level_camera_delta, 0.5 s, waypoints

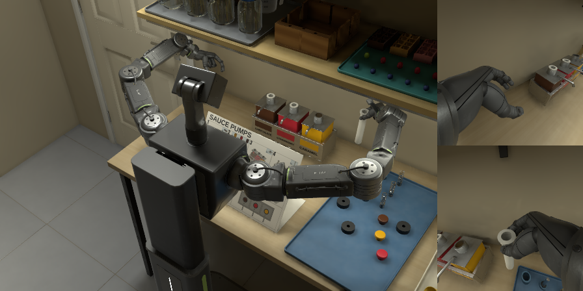R 459 1126 1405, -53 71 46, 65 0 76, 18, tips 12 23 104, 19 52 106, 5 54 105, -9 35 47, -18 35 43. L -81 1148 1778, 39 77 -51, -80 0 -60, 49, tips 13 -8 104, 20 -70 106, 5 -70 106, -8 -34 55, -18 -33 50. Base. Camera 1391, -4 66 75, 100 6 0

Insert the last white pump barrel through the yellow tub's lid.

R369434606501455499486t502518495i499490497m500491497r500500500l500500500 L500500500500500500499t500501500i500500500m500500500l500500500 B500500500
